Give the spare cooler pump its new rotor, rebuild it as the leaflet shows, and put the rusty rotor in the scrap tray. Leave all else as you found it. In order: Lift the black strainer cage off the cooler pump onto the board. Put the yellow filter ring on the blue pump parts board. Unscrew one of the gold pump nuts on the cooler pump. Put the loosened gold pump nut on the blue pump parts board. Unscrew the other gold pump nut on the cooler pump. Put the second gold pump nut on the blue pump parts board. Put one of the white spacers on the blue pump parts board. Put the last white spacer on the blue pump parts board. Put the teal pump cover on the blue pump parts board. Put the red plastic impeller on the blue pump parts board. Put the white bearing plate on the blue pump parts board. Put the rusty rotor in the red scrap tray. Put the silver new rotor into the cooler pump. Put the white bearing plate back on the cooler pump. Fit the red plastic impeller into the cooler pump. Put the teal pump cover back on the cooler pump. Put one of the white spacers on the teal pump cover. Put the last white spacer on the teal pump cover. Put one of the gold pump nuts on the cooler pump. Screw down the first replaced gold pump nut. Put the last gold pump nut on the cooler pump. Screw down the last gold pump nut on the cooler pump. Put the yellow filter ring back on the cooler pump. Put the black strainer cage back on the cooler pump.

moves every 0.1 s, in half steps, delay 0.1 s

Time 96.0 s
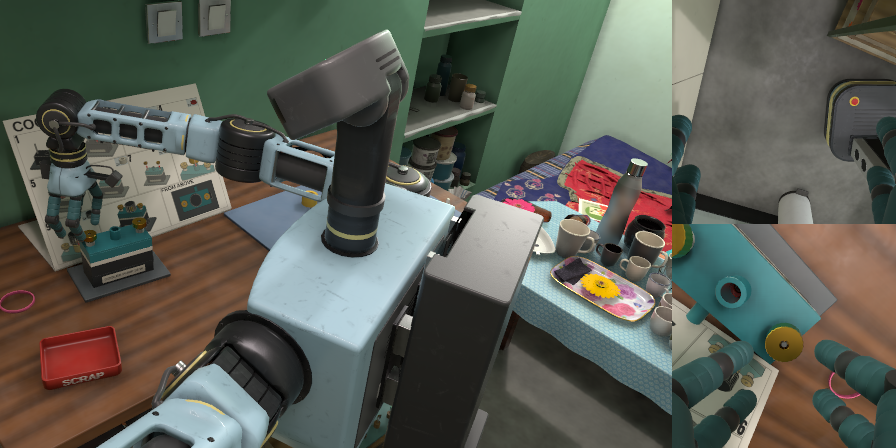C533 R400671489500600500478500402038t518473631i519527631m481527631r481473631e476622485 L401648327500600500544500590112t519566631i519434631m481434631r481566631e470593291

R514518515500606500500
R514516514500598500500
R514512509500582500500
R511510506500564500500
R509506505499540502500
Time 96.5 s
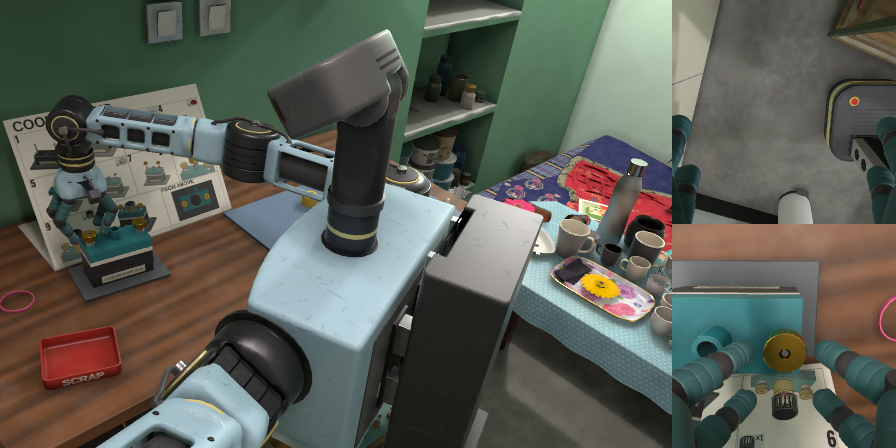C533 R402675491501600500418501443038t518473631i519527631m481527631r481473631e478624489 L401648327500600500544500590112t519566631i519434631m481434631r481566631e470593291

hold
hold
R504498499498502499500
hold
R503498499500500500500
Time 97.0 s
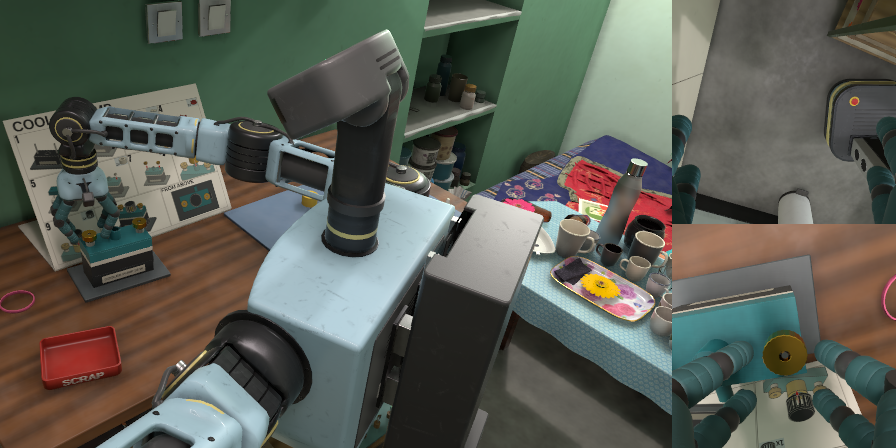C533 R402675492500600500411500454038t518473631i519527631m481527631r481473631e479625491 L401648327500600500544500590112t519566631i519434631m481434631r481566631e470593291

Rt500502500i500498500m500498500r500502500
Rt500505500i500496500m500496500r500504500
Rr500504500
Rt500505500i500496500m500496500r500504500
Rt500505500i500496500m500496500r500504500
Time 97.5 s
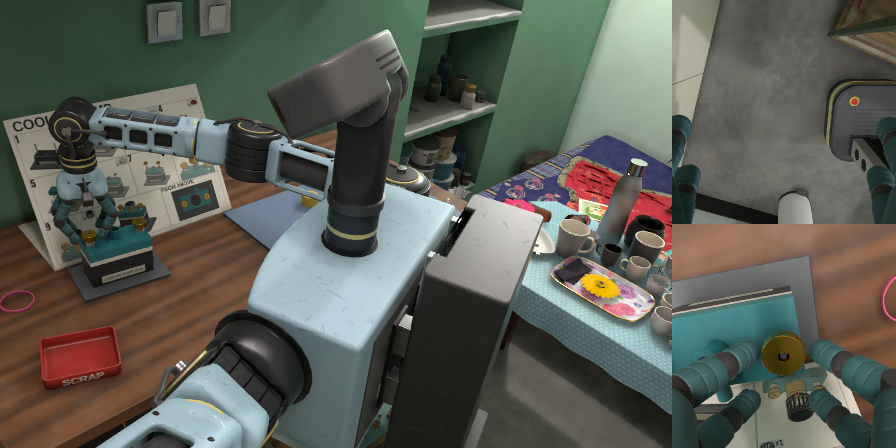C533 R402675492500600500411500454030t518478631i519524631m481524631r481476631e479625490 L401648327500600500544500590112t519566631i519434631m481434631r481566631e470593291

Rt500505500i500496500m500496500r500504500
Rt500502500i500496500m500496500r500504500
Rt500499499i500496500m500496500r500504500
Ri500501500m500496500r500504500
Rm500496500r500504500
